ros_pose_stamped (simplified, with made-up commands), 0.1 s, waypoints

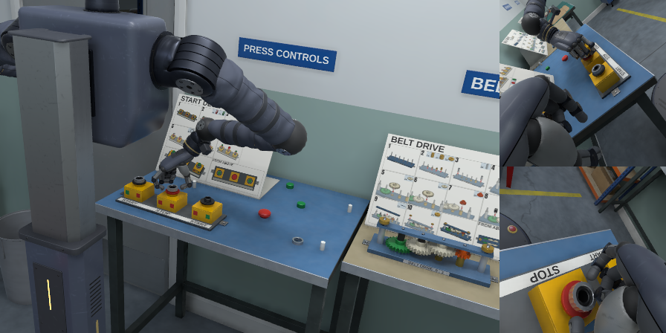R 328 -27 60, 0 0 -100, -56 83 0, 30, tips 16 16 107, 16 78 108, 7 44 74, -10 40 66, -21 39 60. L 398 359 171, -5 -25 -97, 16 95 -26, 19, tips 15 -23 125, 15 -70 125, 6 -43 74, -10 -41 66, -22 -39 59. Camera -843 -676 700, 88 30 -38, 36 -93 8
right_pose: {position: {x: 0.3282, y: -0.0274, z: 0.0601}, orientation: {x: -0.291, y: 0.957, z: -0.001, w: 0.001}}
right_gripper: {position: 0.0296}
right_thumb: {thumb_x: 0.0160, thumb_y: 0.0160, thumb_z: 0.1068}
right_index: {index_x: 0.0162, index_y: 0.0777, index_z: 0.1080}
right_middle: {middle_x: 0.0066, middle_y: 0.0435, middle_z: 0.0738}
right_ring: {ring_x: -0.0098, ring_y: 0.0404, ring_z: 0.0661}
right_little: {little_x: -0.0214, little_y: 0.0389, little_z: 0.0595}
left_pose: {position: {x: 0.3980, y: 0.3593, z: 0.1708}, orientation: {x: -0.084, y: -0.988, z: 0.130, w: 0.012}}
left_gripper: {position: 0.0191}
left_thumb: {thumb_x: 0.0148, thumb_y: -0.0228, thumb_z: 0.1249}
left_index: {index_x: 0.0153, index_y: -0.0704, index_z: 0.1254}
left_middle: {middle_x: 0.0063, middle_y: -0.0433, middle_z: 0.0742}
left_ring: {ring_x: -0.0097, ring_y: -0.0407, ring_z: 0.0657}
left_little: {little_x: -0.0216, little_y: -0.0390, little_z: 0.0593}

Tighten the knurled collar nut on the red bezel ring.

right_pose: {position: {x: 0.3286, y: -0.0277, z: 0.0603}, orientation: {x: -0.407, y: 0.913, z: 0.001, w: 0.000}}
right_gripper: {position: 0.0306}
right_thumb: {thumb_x: 0.0161, thumb_y: 0.0157, thumb_z: 0.1065}
right_middle: {middle_x: 0.0067, middle_y: 0.0438, middle_z: 0.0730}
right_ring: {ring_x: -0.0099, ring_y: 0.0403, ring_z: 0.0654}
right_little: {little_x: -0.0211, little_y: 0.0389, little_z: 0.0587}
left_pose: {position: {x: 0.3980, y: 0.3592, z: 0.1708}, orientation: {x: -0.084, y: -0.988, z: 0.130, w: 0.013}}
left_gripper: {position: 0.0192}
left_thumb: {thumb_x: 0.0149, thumb_y: -0.0229, thumb_z: 0.1250}
left_index: {index_x: 0.0152, index_y: -0.0698, index_z: 0.1254}
left_middle: {middle_x: 0.0064, middle_y: -0.0435, middle_z: 0.0734}
left_ring: {ring_x: -0.0097, ring_y: -0.0405, ring_z: 0.0651}
left_little: {little_x: -0.0213, little_y: -0.0392, little_z: 0.0586}
